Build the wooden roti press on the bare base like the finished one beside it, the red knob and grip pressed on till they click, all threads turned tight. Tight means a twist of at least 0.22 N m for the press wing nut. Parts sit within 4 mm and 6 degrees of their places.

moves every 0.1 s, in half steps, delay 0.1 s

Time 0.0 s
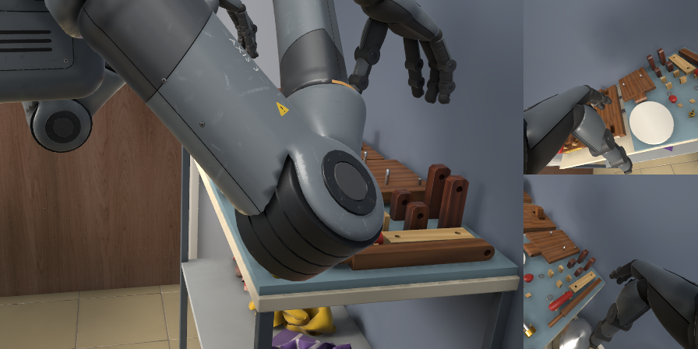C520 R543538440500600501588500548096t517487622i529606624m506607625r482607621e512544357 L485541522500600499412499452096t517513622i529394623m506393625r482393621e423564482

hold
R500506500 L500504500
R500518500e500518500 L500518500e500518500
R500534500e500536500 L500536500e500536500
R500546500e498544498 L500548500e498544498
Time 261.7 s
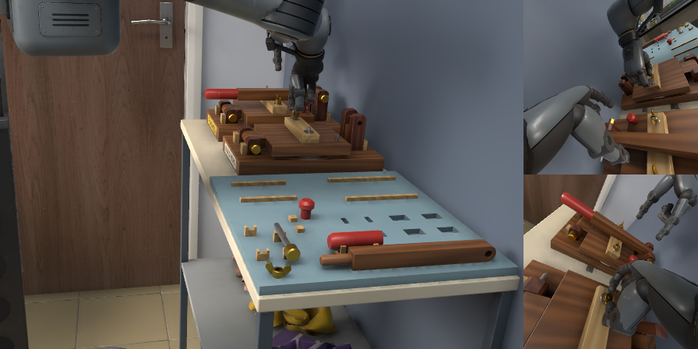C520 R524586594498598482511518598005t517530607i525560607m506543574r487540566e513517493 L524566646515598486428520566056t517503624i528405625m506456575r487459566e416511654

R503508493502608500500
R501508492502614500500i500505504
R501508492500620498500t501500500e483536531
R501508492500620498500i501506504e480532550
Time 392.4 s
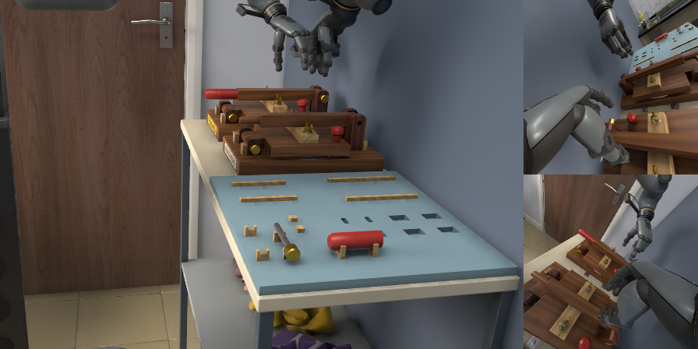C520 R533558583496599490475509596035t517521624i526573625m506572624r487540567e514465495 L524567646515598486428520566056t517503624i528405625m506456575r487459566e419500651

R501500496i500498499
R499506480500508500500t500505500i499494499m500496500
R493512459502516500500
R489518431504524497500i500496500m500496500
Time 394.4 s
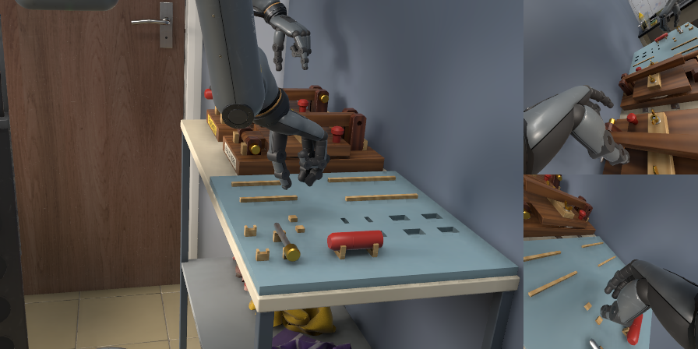C520 R517586483507600505587491549022t516528623i525566625m506566624r487540567e478468422 L524566646515598486428520566056t517503624i528405625m506456575r487459566e419500651

R482530400504536497500
R486522423504530497500
R489516447502522498500
R496508472
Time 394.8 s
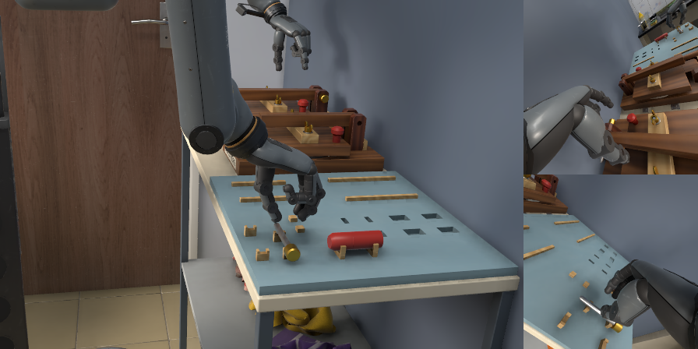C520 R513592464511599505596488526022t516528623i525566625m506566624r487540567e475468420 L524566645515598486428520566056t517503624i528405625m506456575r487459566e419500651

R498502490
R500500498500500500500
hold
hold
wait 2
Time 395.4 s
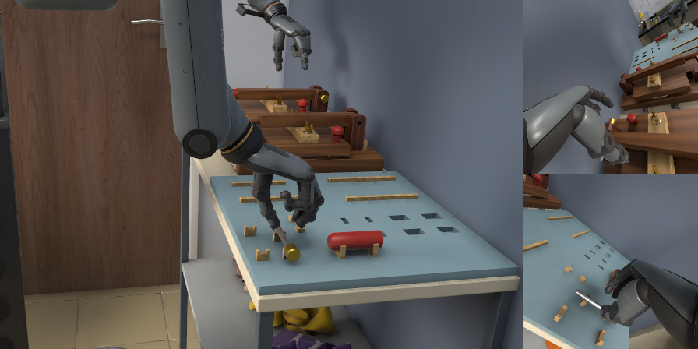C520 R513593461511599505596488523022t516528623i525566625m506566624r487540567e474468420 L524566646515598486428520566056t517503624i528405625m506456575r487459566e419500651

R500514502
R500528502500502500500e514526502
R500534500
R498532500t500503500i500496500m500498500
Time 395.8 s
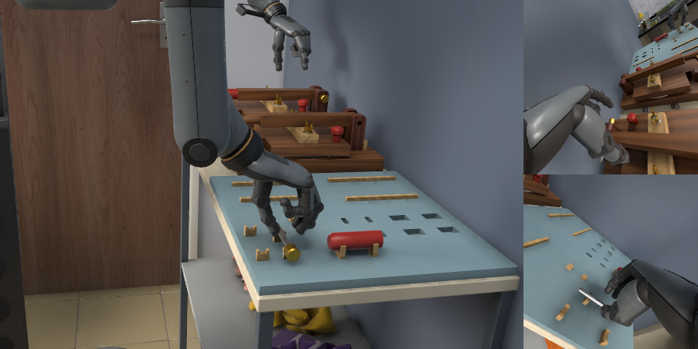C520 R513597462511599505597488523022t516528623i525566625m506566624r487540567e476471420 L524566646515598486428520566056t517503624i528405625m506456575r487459566e419500651

R500522502t500505500i499494500m500496500
R500514500498500500500m500496500
R500506500t500505500i499494499m500496500
Rt500504500i499494499m500496500
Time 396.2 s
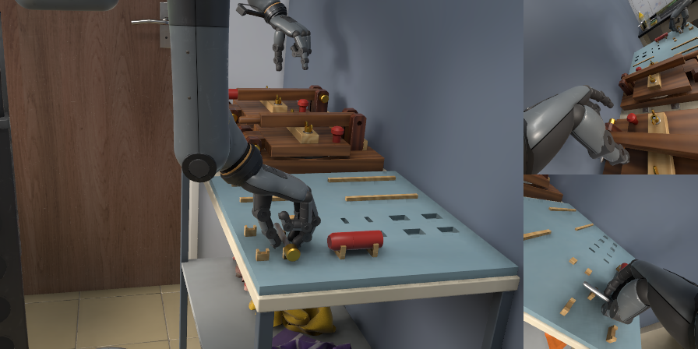C520 R513601462511599504597488523013t516532623i525560625m506563624r487540567e479475421 L524566646515598486428520566056t517503624i528405625m506456575r487459566e419500651

Rt500504500i499494500m500496500
Rt500499500i500501500m500496500
Ri500501500m500495500
Rm500495500
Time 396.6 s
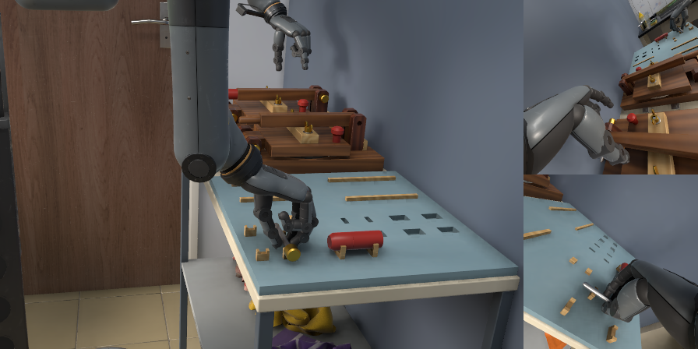C520 R513601462511599504597488522008t516533624i524558625m506558625r487540567e479475421 L524566646515598486428520566056t517503624i528405625m506456575r487459566e419500651

Rt501507499i500495499m500498499
Rt502518495i499489497m500494496r500500498
Rt503527489i499485494m500490493r500500497
Rt504528488i499485494m500488493
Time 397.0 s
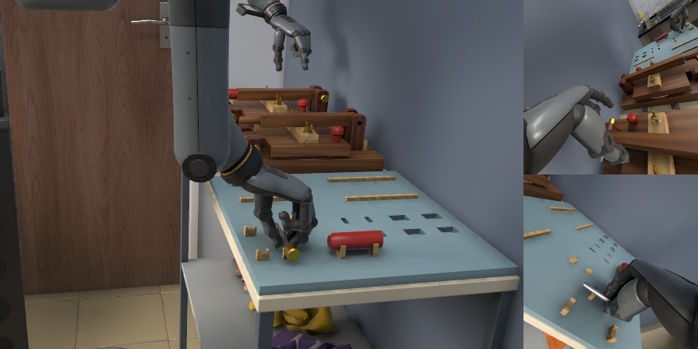C520 R513601462511599504597488523005t516535624i524556625m506557624r487540566e479475421 L524566646515598486428520566056t517503624i528405625m506456575r487459566e419500651

Ri499484493m500487493r500500497
Rm500487494r500500497
R500496500
R500480500r500500497
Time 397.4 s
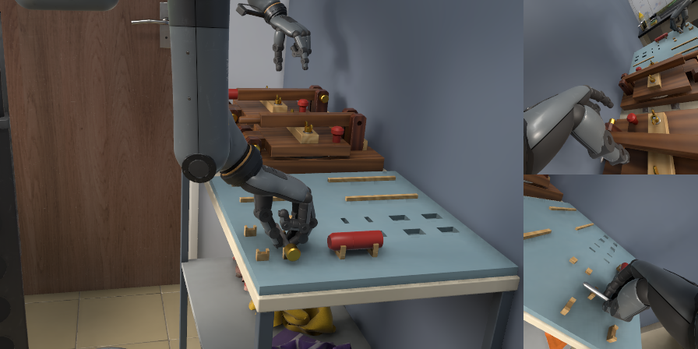C520 R513601462511599504597488522004t516536623i524556625m506557624r487540562e479476421 L524566646515598486428520566056t517503624i528405625m506456575r487459566e419500651

R501464506
R513458528 L498500500
R525460555r500501497
R540472583500500498500
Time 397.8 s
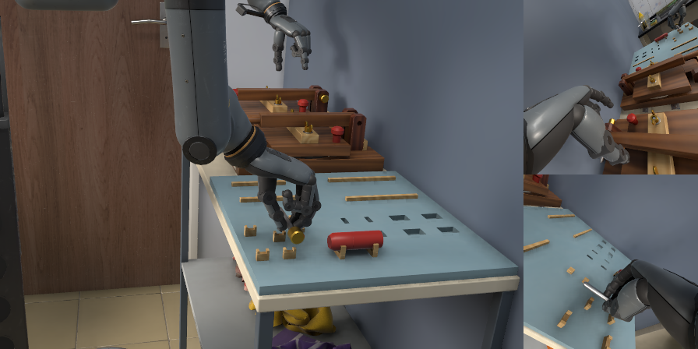C520 R515594466511599504597488522004t516536623i524556625m506557624r487540559e476471420 L524566645515598486428520566056t517503624i528405625m506456575r487459566e419500651

R550484599501500496500
R554490607501500496500
R552490609r500502499e559536539
R550490609499500496500
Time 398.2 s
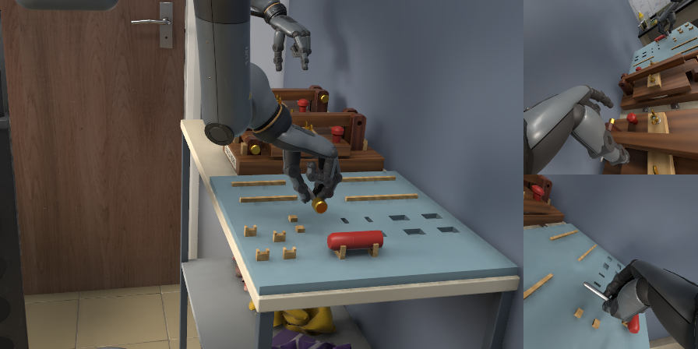C520 R526591487513599505596486522004t516536623i524556625m506557624r487541557e483476423 L524567646515598486428520566056t517503624i528405625m506456575r487459566e419500651

R552490607
R552490607501500496500
R552490609501498496500
R550490607501498496500e552532569
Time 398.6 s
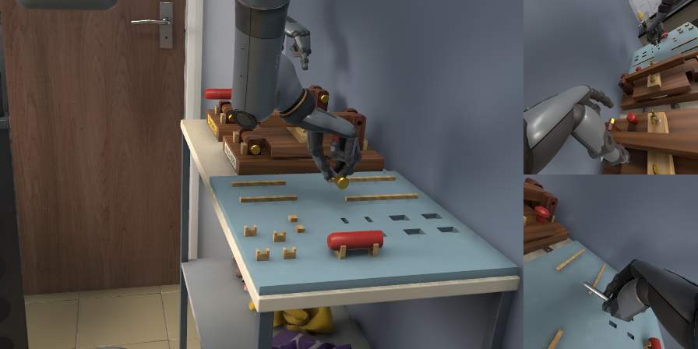C520 R537589510515599505596484523004t516536623i524556625m506557624r486543556e496484434 L524567646515598486428520566056t517503624i528405625m506456575r487459566e419500651

R552488607501500496500e551524579
R552488607501500494500
R550488609
R550490607501500496500
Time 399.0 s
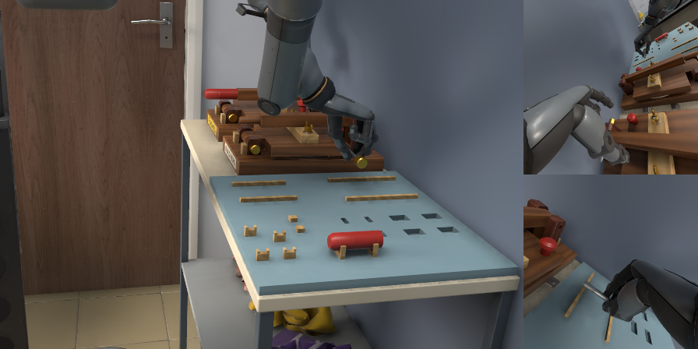C520 R548588533518598505595481523004t516536623i524556625m506557624r486543556e507490451 L524567646515598486428520566056t517503624i528405625m506456575r487459566e419500651

R551488605501500496500e529516589
R546490596
R540490585501500496500
R525494565
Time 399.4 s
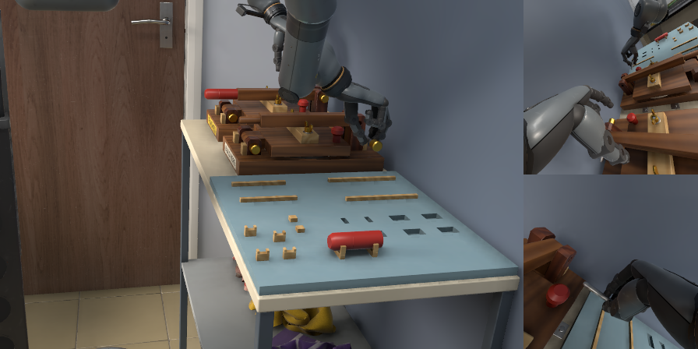C520 R559586555520598506595479523004t516536623i524556625m506557624r486543556e513495469 L524567646515598486428520566056t517503624i528405625m506456575r487459566e419500651

R511496545
R504496522
hold
hold
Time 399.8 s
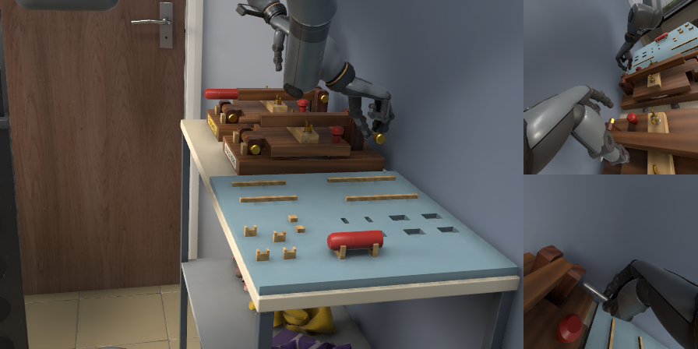C520 R562586564521598506595478523004t516536623i524556625m506557624r486543556e514498478 L524567646515598486428520566056t517503624i528405625m506456575r487459566e419500651

Rt504527488i499483493m500488494
hold
hold
hold
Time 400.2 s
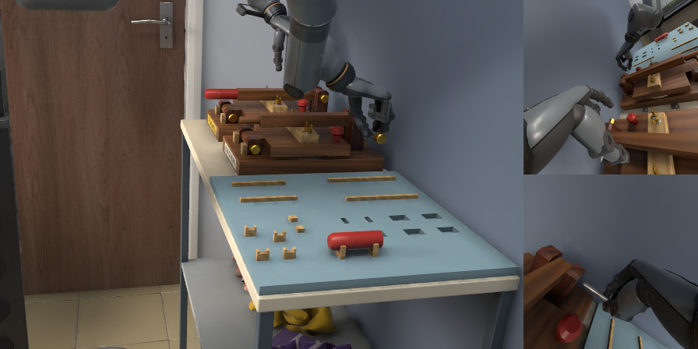C520 R562586564521597506595478523004t516536623i524556625m506557624r486543556e513498478 L524567646515598486428520566056t517503624i528405625m506456575r487459566e419500651

R498500502
R499498506
R497498509
R498498511
R498500511
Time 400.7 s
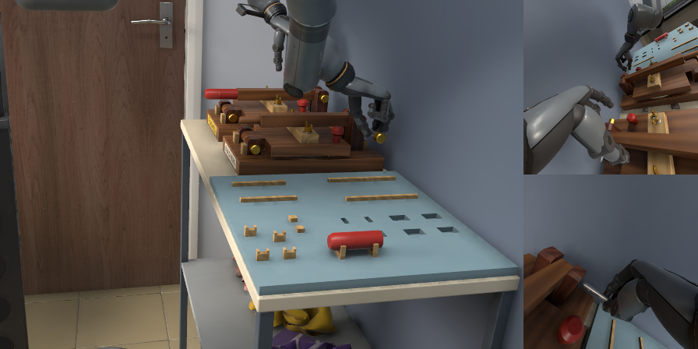C520 R562586565521597506595478523004t516536623i524556625m506557624r486543556e513498479 L524567646515598486428520566056t517503624i528405625m506456575r487459566e419500651

R498498511
R496498511e502494514
R496498511e502496514
R498498511
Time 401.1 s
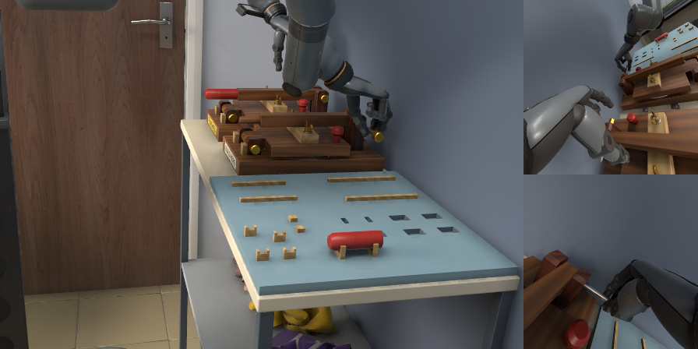C520 R561586567521598506595478523004t516536623i524556625m506557624r486543556e514498481 L524566646515598486428520566056t517503624i528405625m506456575r487459566e419500651

R497500509
R497498509
R495500509
R498500511
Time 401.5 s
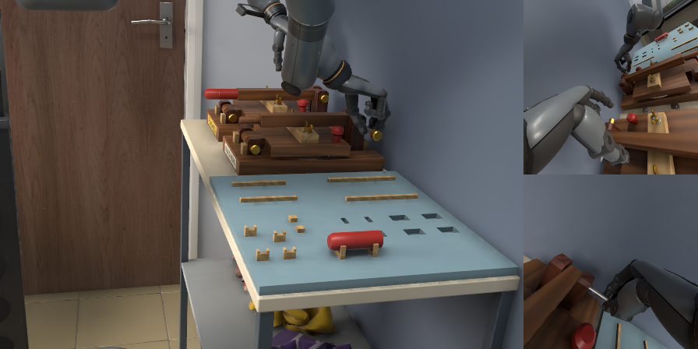C520 R561586569521598506595478523004t516536623i524556625m506557624r486543556e514498483 L524567646515598486428520566056t517503624i528405625m506456575r487459566e419500651

R498500511t505527488m500489495
R496498511
R496498511
R497498509
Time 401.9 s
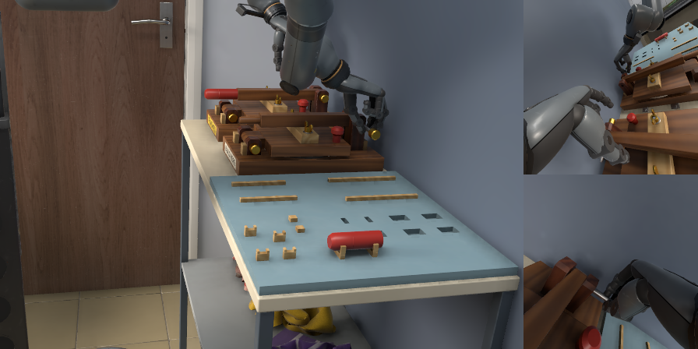C520 R560586572521598506595478523004t516536623i524556625m506557625r486543556e513499485 L524567646515598486428520566056t517503624i528405625m506456575r487459566e419500651

R497498509
R497498509
hold
hold
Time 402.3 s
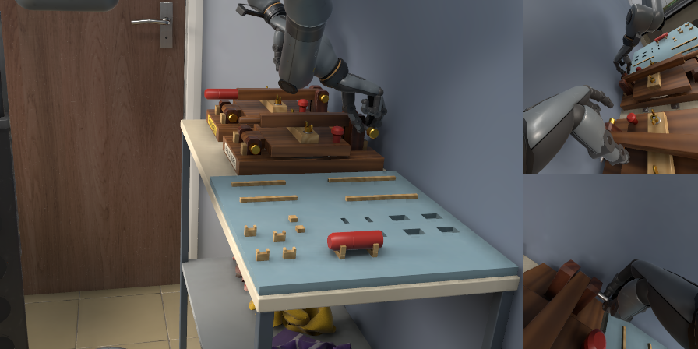C520 R560586573521598506595478523004t516536623i524556625m506557625r486543556e513500486 L524567646515598486428520566056t517503624i528405625m506456575r487459566e419500651

hold
R497500509
R496500515t503521492i499487495m500491496
R496500513t501507498i500495499m500497499
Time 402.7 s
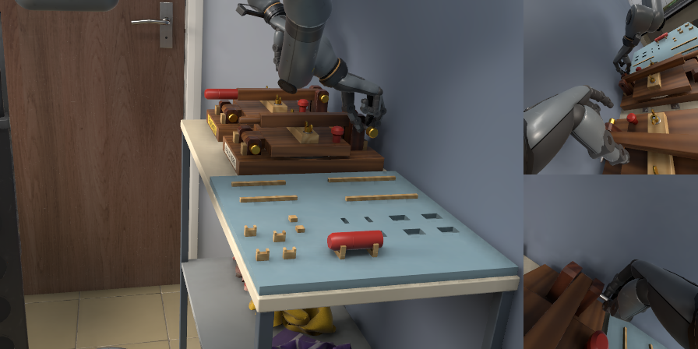C520 R559586575521597506595478523004t516536623i524556625m506557625r486543556e513500487 L524566646515598486428520566056t517503624i528405625m506456575r487459566e419500651

R499500504t500499500i500501500m500501500
Rt500499500i500501500
R500502498t500499500i500502500m500502500
Rt500498500i500502500m500502500
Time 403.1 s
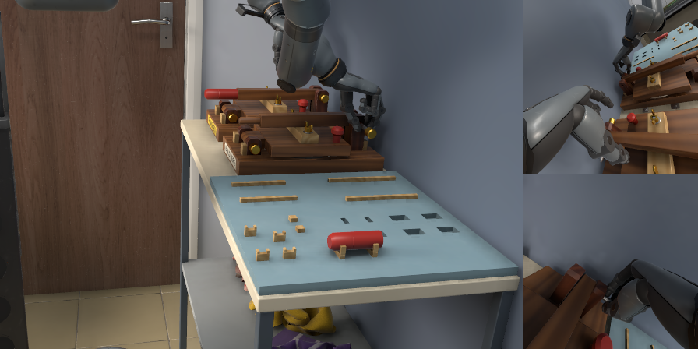C520 R559586576521597506595478523008t516534624i524558625m506559625r486543556e513500488 L524567646515598486428520566056t517503624i528405625m506456575r487459566e419500651

Rt500495499i501507499m500505499r500499502
Ri501506499r500498505
Rt501498500m500503500r500497506
Ri500501500r500498507
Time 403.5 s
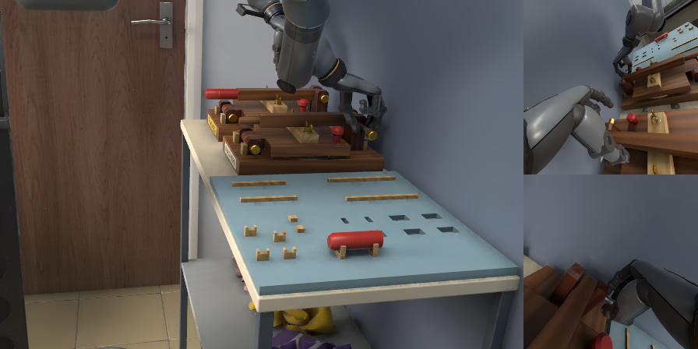C520 R559586576521597506595478523017t516530623i525564624m506563624r487542559e513501488 L524567646515598486428520566056t517503624i528405625m506456575r487459566e419500651

R500496500r500499505
R500486500r500500504
R500474498e505478493
R500468486498500502500
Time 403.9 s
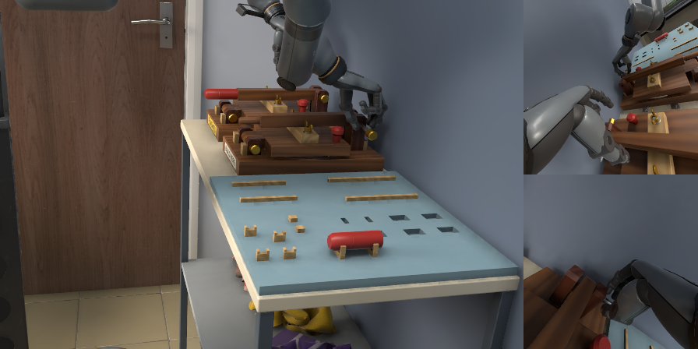C520 R559584576521597506595478523017t517530623i525564625m506564625r487540566e513500488 L524567646515598486428520566056t517503624i528405625m506456575r487459566e419500651

R501468469499500506500
R503480453498498511500
R503492443496498513500
R502500439496500513500e501474453
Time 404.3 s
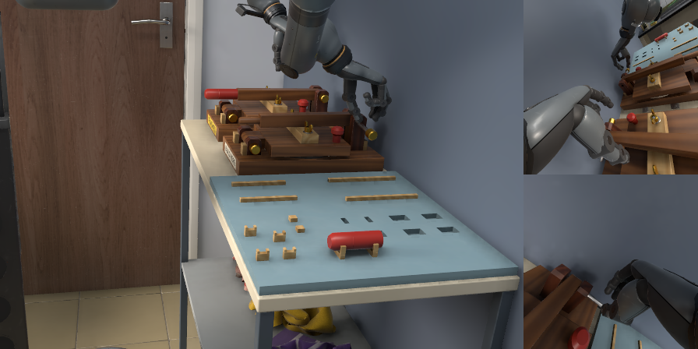C520 R559579568516599505595483524017t517530623i525564625m506564625r487540566e514494481 L524567646515598486428520566056t517503624i528405625m506456575r487459566e419500651

R503504441498500511500e499478458
R503520457497500509500
R500538478
R499538496
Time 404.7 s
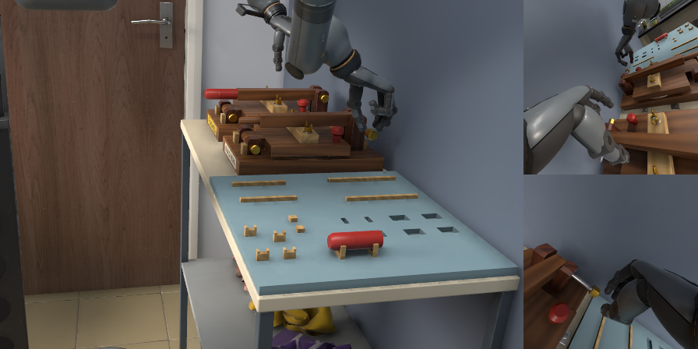C520 R559582558509600503596490525017t517530623i525564625m506564625r487540566e514490473 L524566645515598486428520566056t517503624i528405625m506456575r487459566e419500651

R497528507500500502500
R498512512
R496500513
R496492513
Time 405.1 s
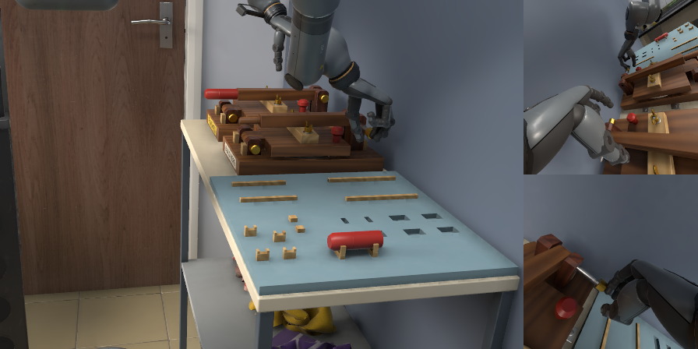C520 R559587559508600503597492525017t517530623i525564625m506564625r487540566e514494474 L524567646515598486428520566056t517503624i528405625m506456575r487459566e419500651

R496490513
R497494509
R499498504
hold
